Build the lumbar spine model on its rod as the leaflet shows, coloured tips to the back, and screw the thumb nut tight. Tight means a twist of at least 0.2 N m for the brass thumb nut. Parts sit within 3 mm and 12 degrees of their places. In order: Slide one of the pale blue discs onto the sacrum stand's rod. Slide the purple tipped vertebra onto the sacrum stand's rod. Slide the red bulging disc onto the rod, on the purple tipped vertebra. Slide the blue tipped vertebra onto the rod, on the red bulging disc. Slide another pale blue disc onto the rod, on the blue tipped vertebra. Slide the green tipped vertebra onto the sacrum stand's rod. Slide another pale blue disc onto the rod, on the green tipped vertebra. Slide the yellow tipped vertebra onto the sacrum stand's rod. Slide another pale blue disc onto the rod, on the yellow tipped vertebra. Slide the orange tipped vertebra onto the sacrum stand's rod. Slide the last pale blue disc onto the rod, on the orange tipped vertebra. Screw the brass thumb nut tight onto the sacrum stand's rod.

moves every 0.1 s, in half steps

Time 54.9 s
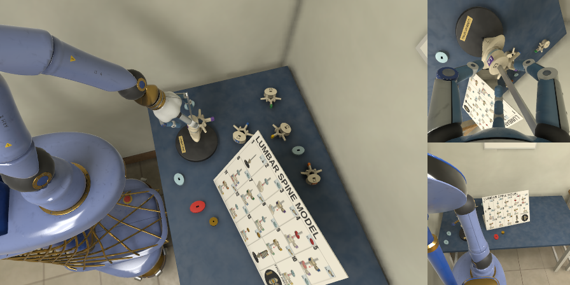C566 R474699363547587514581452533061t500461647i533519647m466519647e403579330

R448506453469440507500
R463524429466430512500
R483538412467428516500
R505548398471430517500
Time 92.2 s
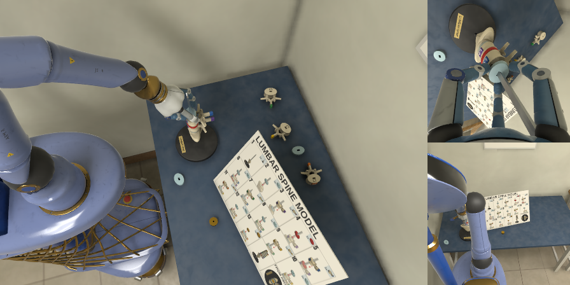C566 R478692364549586513584449520040t500473646i527514647m475512646e407578320

Rt500489500i506504500m493505500
Rt500485500i508505499m491506500
Ri506504499m493506500
Rt500496500
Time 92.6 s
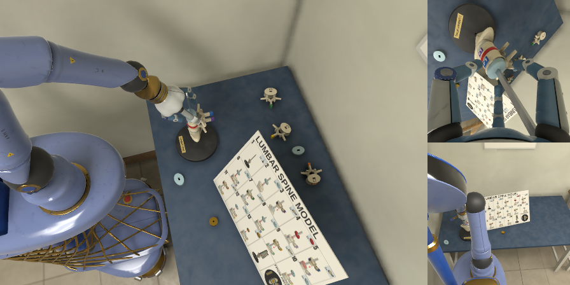C566 R478692364549586513584449520062t500459646i534519646m467518646e407578320

Rt500501500i501501500
hold
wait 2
R500484500
R498468500502500501500
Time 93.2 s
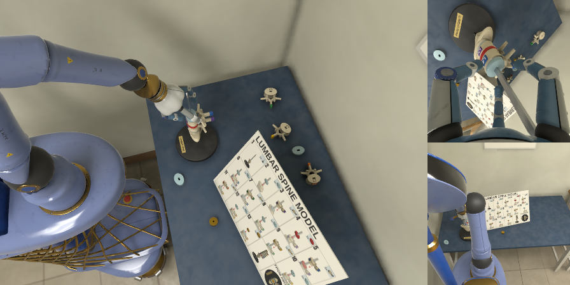C566 R478690364549586513584449520062t500460646i534519646m466519646e406578319

R492462500505508503500
R482466500508520508500
R464484504514538515500
R451502510520554522500t500502500i498500500m501499500
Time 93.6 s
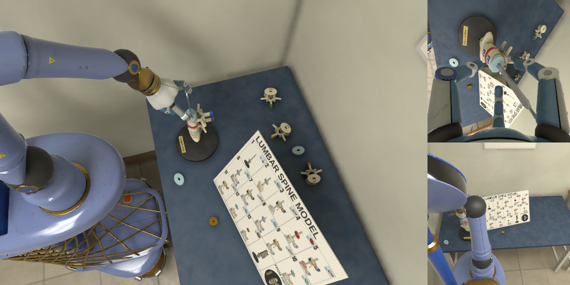C566 R472685365545589510589455496062t500461646i534519646m466519646e399576317

R450518524522564526500t500503500i496498500m503498500
R460532538521570528500t500502500i499499500m501499500
R479544558519572526500t500503500i497498500m503498500e573520530
R497554575516572525500t500499500i501501500m500501500
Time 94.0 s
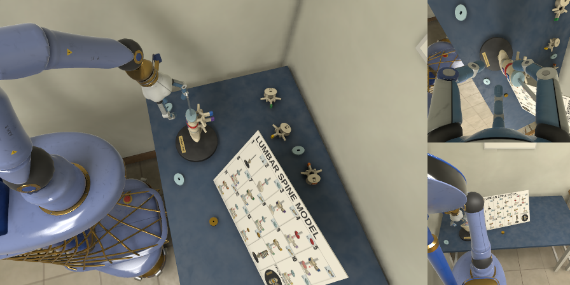C566 R464692376531595504580477445056t500464646i531518646m469518646e407578321

R516560585513570522500t500499500
R530562592510564518500
R542562589510558516500
R547560587508554515500
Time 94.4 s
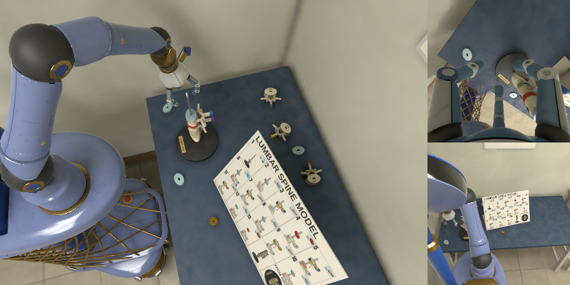C566 R471706396517599499547491412059t500462646i533519646m468519646e427590336

R551560586505552513500
R553562586505552511500
R550562583502550510500
R547564577502546510500
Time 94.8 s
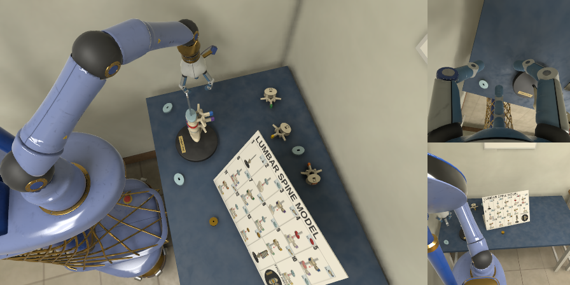C566 R481720415505600495511495401059t500462646i533519646m468519646e440611353

R538564565502536508500
R530558546501526504500
R519546526502516500500
R509532512
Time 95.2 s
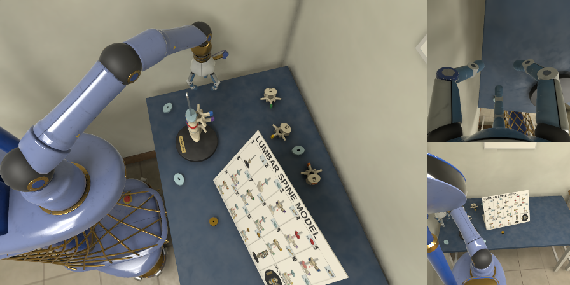C566 R487731424500600495493495400059t500462646i533519646m468519646e444630363

R505516505
hold
R502500500500500500500
hold
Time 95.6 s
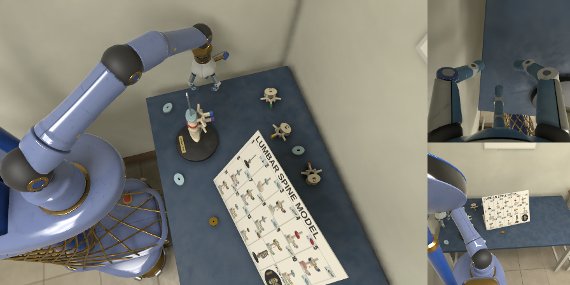C566 R487733424501600495493495400059t500462646i533519646m468519646e444632364

hold
hold
B503499500
B509497500
B515495500
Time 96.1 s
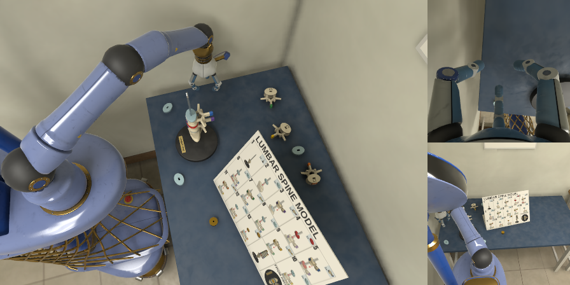C566 R489733424501600495493495400059t500462646i533519646m468519646e446632364

B521493500
B526492500
B530490500
R500500500 B534488500
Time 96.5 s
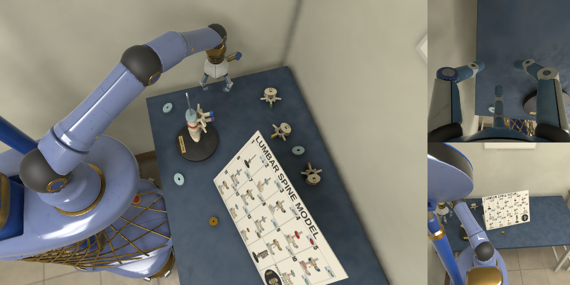C566 R500733423501600495493495400059t500462646i533519646m468519646e458632363

B538487500
B541487500
B543486500
B543486500
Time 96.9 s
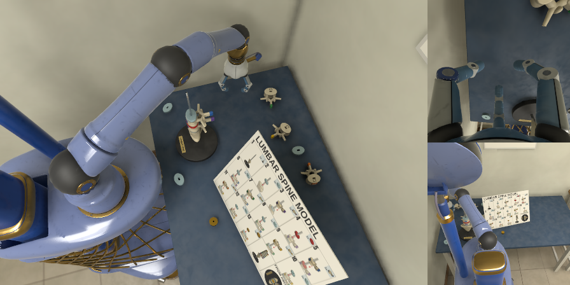C566 R519733422501600495493495400059t500462646i533519646m468519646e476632362

B542486500
B540486500
B538487500
B535488501
